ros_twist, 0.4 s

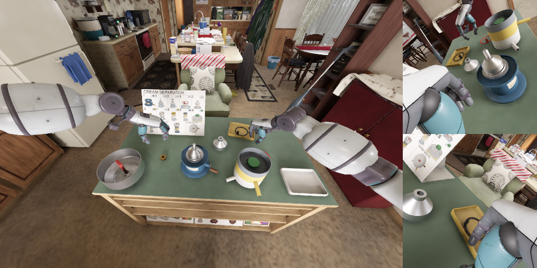R 733 -310 887, 1 0 -100, 94 35 1, 23, tips 22 28 153, 22 88 155, 9 54 93. L 654 228 963, 0 0 -100, -38 92 0, 60, tips 21 -18 153, 30 -98 154, 6 -98 155. Base. Head 0 45. Camera 191 0 1458, 71 0 -71, 0 -100 0

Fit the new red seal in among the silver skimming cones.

right_twist: {linear: {x: -0.132, y: -0.025, z: -0.054}, angular: {x: 0.00, y: -0.01, z: -0.31}}
right_gripper: {position: 0.023}
right_thumb: {thumb_x: 0.000, thumb_y: 0.000, thumb_z: 0.000}
right_index: {index_x: 0.000, index_y: 0.000, index_z: 0.000}
right_middle: {middle_x: 0.000, middle_y: 0.000, middle_z: 0.000}
left_twist: {linear: {x: 0.000, y: 0.000, z: 0.000}, angular: {x: 0.00, y: 0.00, z: 0.00}}
left_gripper: {position: 0.060}
left_thumb: {thumb_x: 0.000, thumb_y: 0.000, thumb_z: 0.000}
left_index: {index_x: 0.000, index_y: 0.000, index_z: 0.000}
left_middle: {middle_x: 0.000, middle_y: 0.000, middle_z: 0.000}
cmd_vel: {linear: {x: 0.000, y: 0.000}, angular: {z: 0.000}}
head: {pan: 0.00, tilt: 0.00}
